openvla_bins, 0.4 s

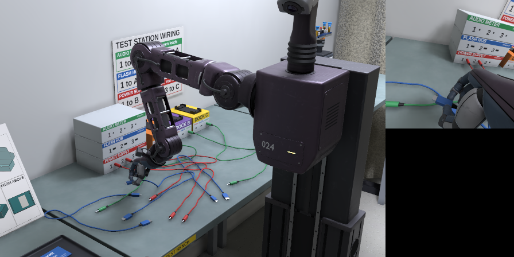R -191 173 1539, -40 90 16, -40 -33 85, 3, tips 14 27 90, 16 48 92, 6 37 55, -8 35 49, -18 35 44. Base. Camera 1642, 1 -93 -37

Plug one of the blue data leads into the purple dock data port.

137 119 145 128 180 147 0 128 128 128 128 128 128 128 128 128 128 128 128 128 128 128 128 128 128
